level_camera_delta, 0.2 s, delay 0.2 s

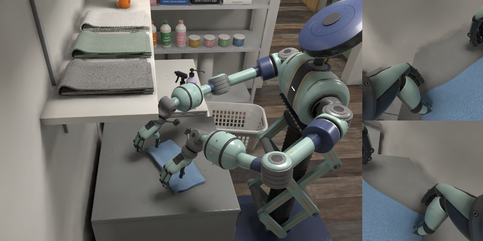R -120 991 1042, 0 100 0, -87 0 -49, 61, tips 15 9 124, 21 85 125, 4 84 125, -13 85 122. L -8 983 857, 0 100 0, 87 0 50, 56, tips 15 -11 124, 21 -82 125, 4 -82 125, -12 -83 122. Camera 1036, 1 62 78, 100 -2 0

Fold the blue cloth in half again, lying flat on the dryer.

R508461506500500500501t500500500i500500500m500501500r500500500 L503467507500516500501t500500500i500500500m500500500r500500500
